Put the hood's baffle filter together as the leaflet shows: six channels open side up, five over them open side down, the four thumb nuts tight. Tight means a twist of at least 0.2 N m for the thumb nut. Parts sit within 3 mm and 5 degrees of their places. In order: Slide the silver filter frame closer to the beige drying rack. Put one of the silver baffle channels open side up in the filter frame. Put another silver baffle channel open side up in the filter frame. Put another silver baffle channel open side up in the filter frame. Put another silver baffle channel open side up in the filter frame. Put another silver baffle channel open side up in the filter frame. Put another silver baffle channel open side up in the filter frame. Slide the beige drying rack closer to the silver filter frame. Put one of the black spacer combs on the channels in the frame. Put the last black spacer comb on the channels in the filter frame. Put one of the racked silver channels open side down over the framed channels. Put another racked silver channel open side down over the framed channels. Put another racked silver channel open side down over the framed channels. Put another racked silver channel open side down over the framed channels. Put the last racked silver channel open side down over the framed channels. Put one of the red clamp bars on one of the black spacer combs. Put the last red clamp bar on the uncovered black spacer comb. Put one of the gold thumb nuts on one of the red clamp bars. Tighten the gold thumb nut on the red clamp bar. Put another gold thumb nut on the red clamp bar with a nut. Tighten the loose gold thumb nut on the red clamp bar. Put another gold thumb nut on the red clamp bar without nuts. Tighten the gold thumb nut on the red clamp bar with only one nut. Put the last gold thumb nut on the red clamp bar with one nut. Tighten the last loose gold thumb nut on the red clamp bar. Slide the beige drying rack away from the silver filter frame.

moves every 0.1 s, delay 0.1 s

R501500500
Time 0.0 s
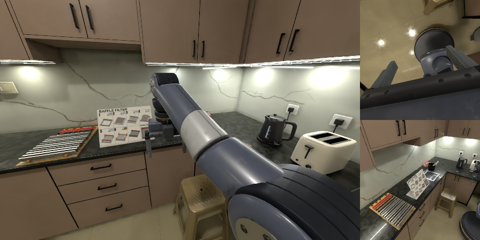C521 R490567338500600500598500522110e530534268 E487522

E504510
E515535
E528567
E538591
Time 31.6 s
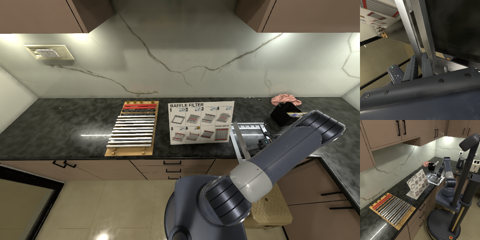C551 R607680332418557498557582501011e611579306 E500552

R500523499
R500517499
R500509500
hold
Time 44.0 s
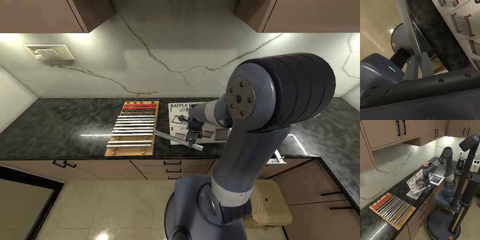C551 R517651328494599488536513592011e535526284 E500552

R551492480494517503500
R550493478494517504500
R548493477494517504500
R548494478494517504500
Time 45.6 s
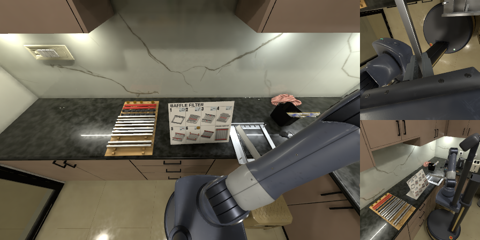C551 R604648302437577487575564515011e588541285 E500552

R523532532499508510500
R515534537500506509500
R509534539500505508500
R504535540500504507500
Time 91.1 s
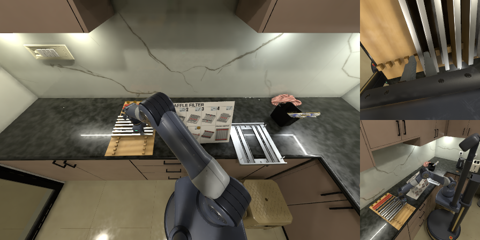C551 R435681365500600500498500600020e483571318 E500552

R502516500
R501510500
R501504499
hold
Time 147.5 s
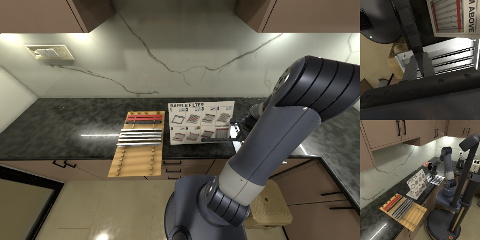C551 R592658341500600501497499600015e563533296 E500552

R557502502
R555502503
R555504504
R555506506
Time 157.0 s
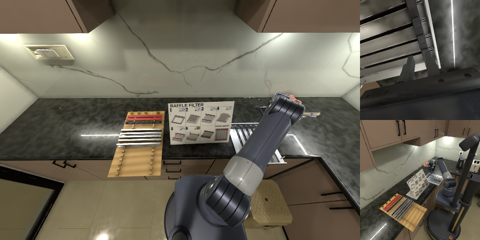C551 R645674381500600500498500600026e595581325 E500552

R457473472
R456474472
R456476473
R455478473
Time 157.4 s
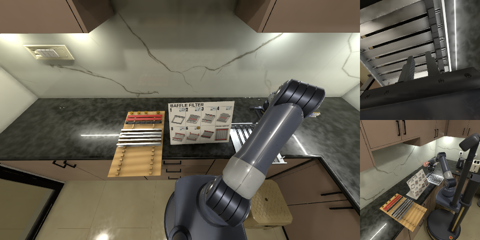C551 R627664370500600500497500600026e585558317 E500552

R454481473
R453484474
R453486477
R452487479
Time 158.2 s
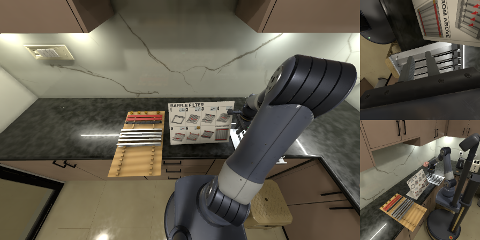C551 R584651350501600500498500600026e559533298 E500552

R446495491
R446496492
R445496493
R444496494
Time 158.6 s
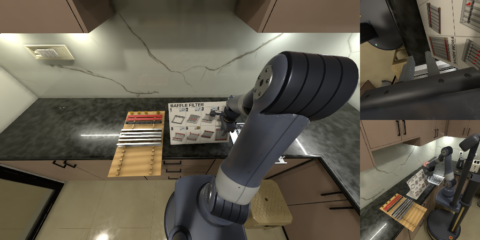C551 R560649346501600500497500600026e548529291 E500552

R443496496
R444497499
R444499501
R442500503
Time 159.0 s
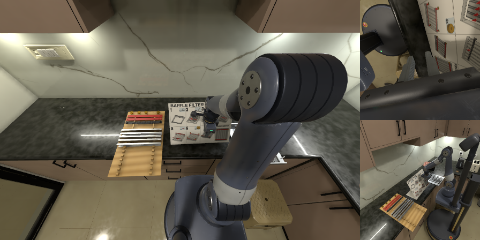C551 R536648344501600500498500600026e539527288 E500552

R443501504
R444501505
R443502508
R443503510
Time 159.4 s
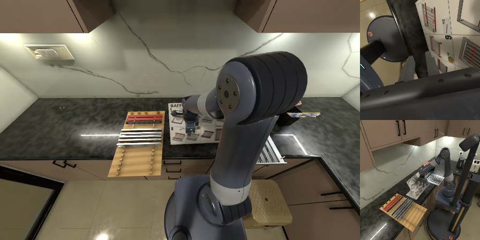C551 R511649346501600500497500600026e531528290 E500552

R445505511
R445506512
R447508515
R448510518
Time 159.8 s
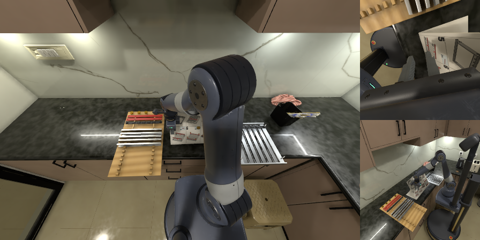C551 R490650350501600500497500600026e519533297 E500552

R450512521
R451513524
R453515527
R457518530
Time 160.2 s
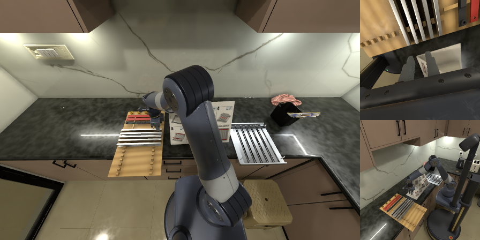C551 R465656360501600500497500600026e506543307 E500552

R463522535
R470526539
R480529543
R490531544
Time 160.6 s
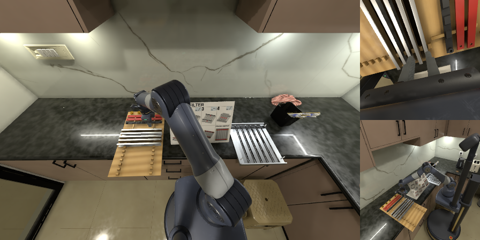C551 R449667375501600499497501600026e494560318 E500552

R500532543501499501500
R506529539
R509521529
R508512518
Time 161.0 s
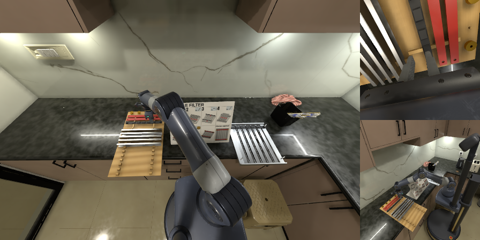C551 R449680393500600499497501600026e491580330 E500552

R505504508
hold
hold
hold
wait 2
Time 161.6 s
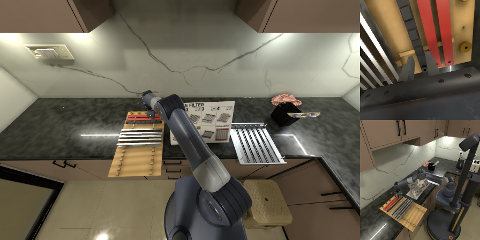C551 R450682396500600500497500600026e492585333 E500552

R502499500
hold
R502499499
hold
hold
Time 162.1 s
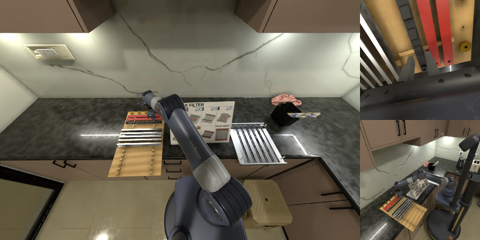C551 R451682396500600500497500600026e492585333 E500552

R498507498
R496515497
R497516498
R499511499
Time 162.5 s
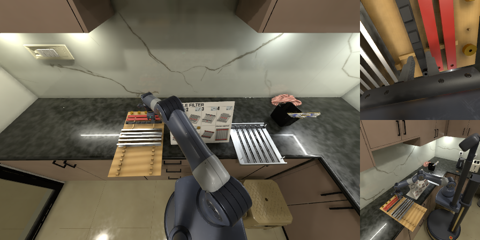C551 R450687396500600500497500600026e492587334 E500552

R500506498
hold
R501499499
R501499500500500500474
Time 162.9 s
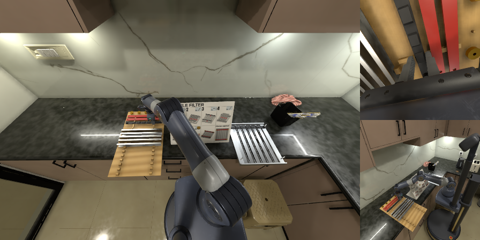C551 R449689396500600500497500600026e491590334 E500552

hold
R501499499
hold
R501497499
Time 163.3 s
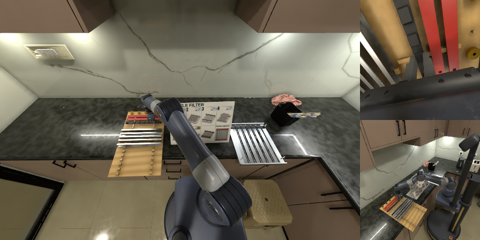C551 R449689396500600500497500600015e491590334 E500552

R501490499
R502482499
R501480499
R501483500
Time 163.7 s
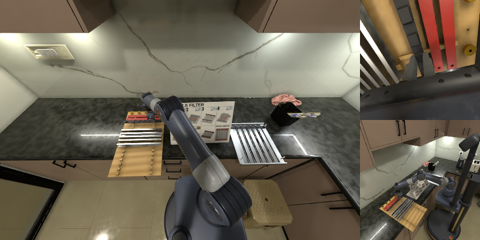C551 R450685396500600500497500600015e491587334 E500552

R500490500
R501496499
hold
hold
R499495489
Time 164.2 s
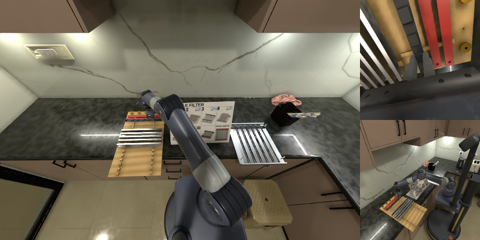C551 R449681396500600500497500600015e492585333 E500552

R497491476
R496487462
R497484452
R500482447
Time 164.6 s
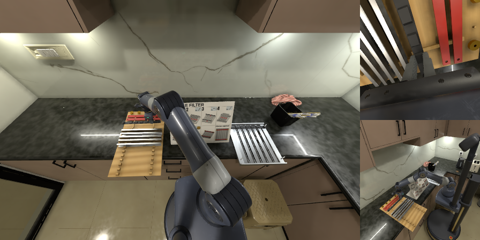C551 R448678386500600500497500600016e491576328 E500552

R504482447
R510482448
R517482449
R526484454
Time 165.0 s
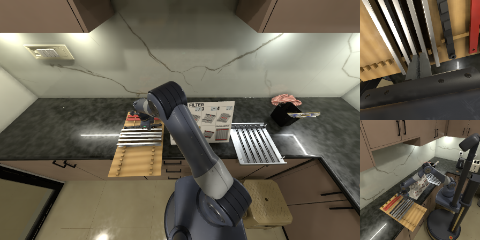C551 R450671364500600501497499600000e493558315 E500552

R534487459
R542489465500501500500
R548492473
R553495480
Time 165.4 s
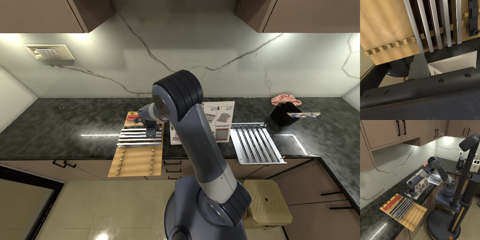C551 R463665346500600501497499600000e502543304 E500552

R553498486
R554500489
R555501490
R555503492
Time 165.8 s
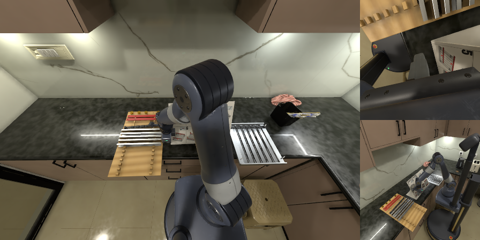C551 R486664339499600501497499600000e514536299 E500552

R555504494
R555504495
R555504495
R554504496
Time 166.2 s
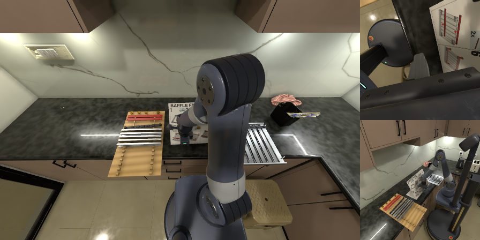C551 R510666336499600501497499600000e525532299 E500552

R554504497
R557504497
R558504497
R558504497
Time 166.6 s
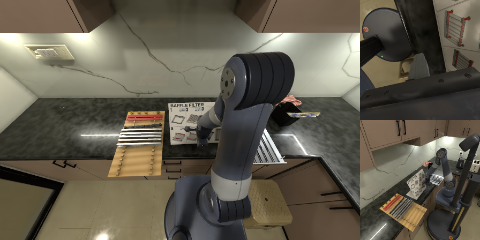C551 R533668335499600501497499600000e537532300 E500552

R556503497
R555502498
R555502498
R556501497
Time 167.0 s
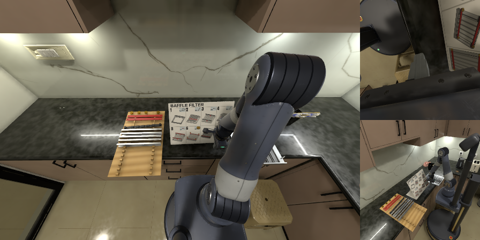C551 R558669333499600501497499600000e550533301 E500552

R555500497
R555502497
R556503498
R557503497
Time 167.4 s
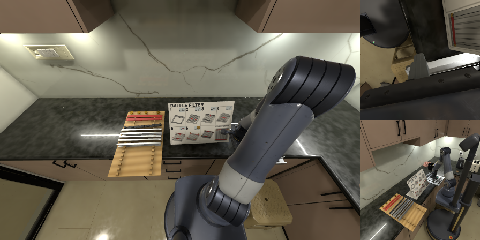C551 R581670332499600501497499600000e563535300 E500552

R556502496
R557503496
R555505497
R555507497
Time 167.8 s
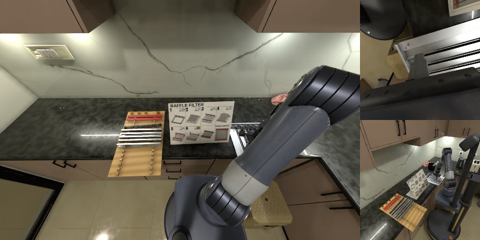C551 R606671330499600501497499600000e576540299 E500552

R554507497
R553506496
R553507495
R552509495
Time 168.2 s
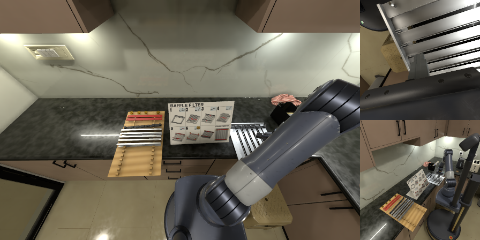C551 R629674328499600501497499600000e589547298 E500552

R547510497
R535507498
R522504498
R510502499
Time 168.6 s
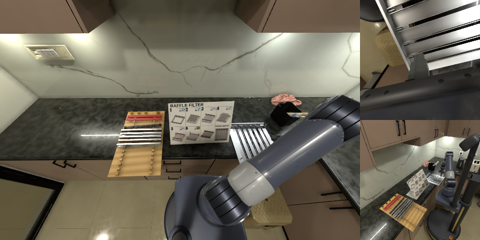C551 R649678327499600501497499600000e600557297 E500552

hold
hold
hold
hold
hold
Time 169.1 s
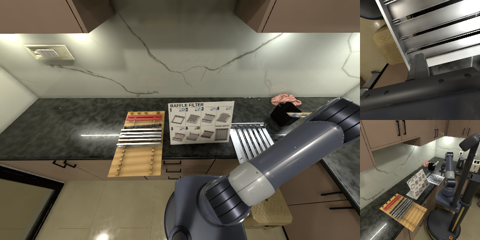C551 R652679327500600501497499600000e602559297 E500552

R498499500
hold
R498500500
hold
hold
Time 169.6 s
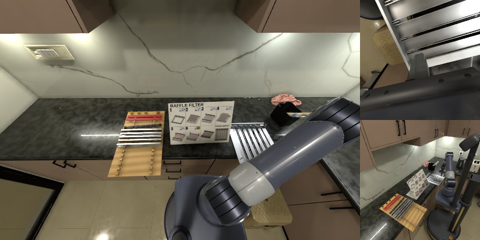C551 R651679327500600501497499600000e601558298 E500552

R488498500500500500526
R475497501
R461495502
R451493502
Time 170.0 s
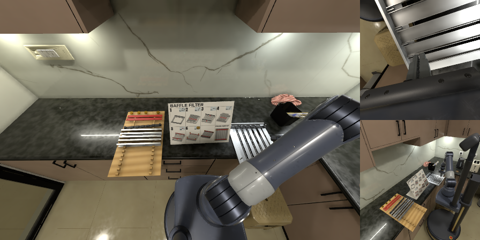C551 R646678327500600501497499600008e599556298 E500552

R447493504500499500500
R446493505
R446494505
R446494506
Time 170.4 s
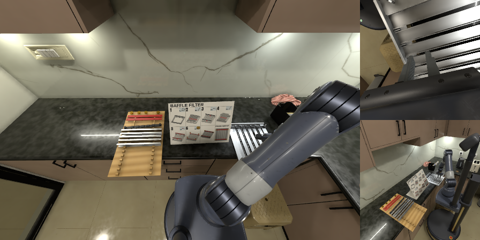C551 R624676329500600501497499600026e587547299 E500552

R446494506
R444495506500499500500
R445496505
R446497505500499501500
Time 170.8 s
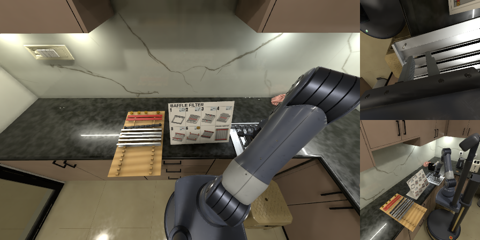C551 R604674331501600500496500600026e574540301 E500552

R446498504
R445498503
R446497503
R446497504500499501500
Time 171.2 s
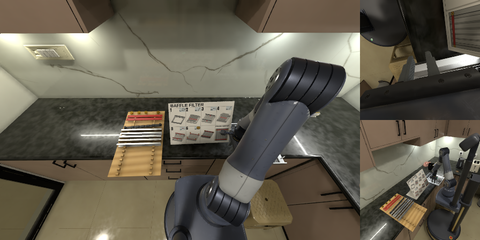C551 R577672333501600500495500600026e561536303 E500552

R445499504
R446499504
R446499503
R447498503500499501500
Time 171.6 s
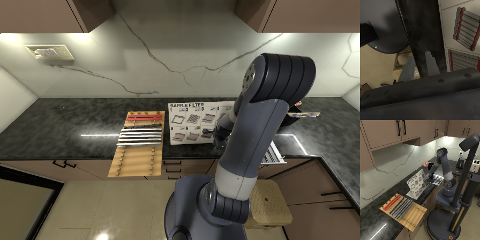C551 R553672335501600500494500600026e547534304 E500552

R446499502
R446499502
R446499502
R446498503500499501500
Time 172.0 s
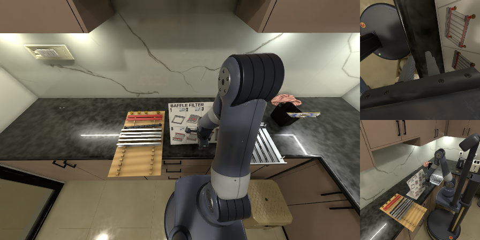C551 R529671336501600500493500600026e534534304 E500552

R447497504
R447496506
R446496508
R446496510
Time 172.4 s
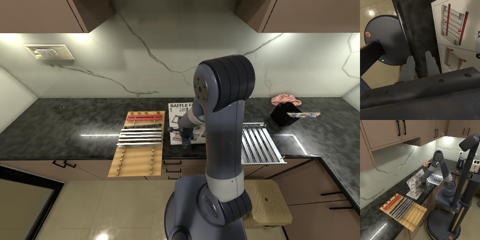C551 R509670337501600500493500600026e521535303 E500552

R446495513500499501500
R448495516
R450496519
R451497523
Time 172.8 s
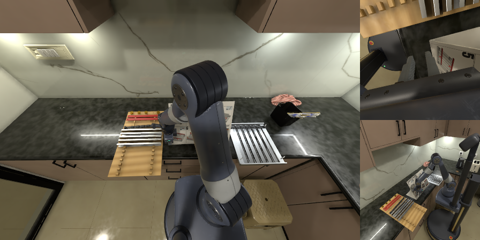C551 R483668342500600500492500600026e510539304 E500552

R454500528
R457502533500499500500
R462505538
R469508541
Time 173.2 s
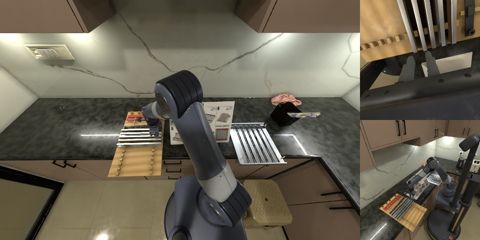C551 R462668354501600500491500600026e499548310 E500552

R477512545
R485517548501499501500
R493522547
R500523542
